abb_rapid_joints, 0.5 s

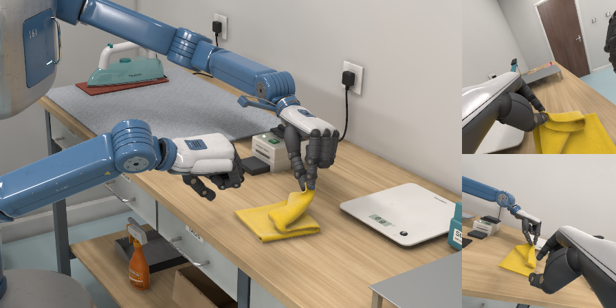R joints 23 47 -3 98 88 -62 -21, 768 -383 150, 21 46 -87, 78 46 43, 22, tips 21 36 177, 22 97 178, 9 62 106, -14 57 94, -31 56 85. L joints 70 7 -72 61 63 -30 18, 943 -223 107, 16 -44 -88, -76 52 -39, 0, tips 21 -51 177, 24 -73 178, 9 -64 89, -14 -61 80, -31 -59 73. Torso joints 374. Camera 1087 -1849 861, -19 90 -39, 98 21 2
T_ROB_R: MoveAbsJ [23.0,47.3,-3.0,97.5,88.2,-62.2,-21.3], vmax, fine, tool0;
T_ROB_R: g_MoveTo 22.2;
T_ROB_R: Set_thumb [21.3,35.9,176.5];
T_ROB_R: Set_index [21.6,96.9,177.8];
T_ROB_R: Set_middle [9.2,61.9,105.5];
T_ROB_R: Set_ring [-13.9,57.2,94.0];
T_ROB_R: Set_little [-30.5,55.6,84.7];
T_ROB_L: MoveAbsJ [69.6,7.0,-71.9,60.6,63.1,-30.4,18.4], vmax, fine, tool0;
T_ROB_L: g_MoveTo 0.0;
T_ROB_L: Set_thumb [20.6,-51.2,177.3];
T_ROB_L: Set_index [24.3,-73.0,178.4];
T_ROB_L: Set_middle [9.2,-64.0,89.0];
T_ROB_L: Set_ring [-14.1,-60.7,79.5];
T_ROB_L: Set_little [-30.9,-59.2,72.5];
Set_torso [373.7];

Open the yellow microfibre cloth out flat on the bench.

T_ROB_R: MoveAbsJ [31.8,52.7,-12.0,96.7,83.3,-73.7,-24.6], vmax, fine, tool0;
T_ROB_R: g_MoveTo 22.1;
T_ROB_R: Set_thumb [21.3,35.8,176.4];
T_ROB_R: Set_index [21.6,96.7,177.8];
T_ROB_R: Set_middle [8.6,61.9,105.5];
T_ROB_R: Set_ring [-14.4,57.2,94.0];
T_ROB_R: Set_little [-30.2,55.5,85.1];
T_ROB_L: MoveAbsJ [68.5,3.1,-73.7,53.9,53.6,-25.5,18.3], vmax, fine, tool0;
T_ROB_L: g_MoveTo 0.1;
T_ROB_L: Set_thumb [24.2,-84.4,163.8];
T_ROB_L: Set_index [29.4,-40.6,163.6];
T_ROB_L: Set_middle [9.3,-63.9,89.4];
T_ROB_L: Set_ring [-14.7,-60.4,79.6];
T_ROB_L: Set_little [-30.3,-59.1,72.6];
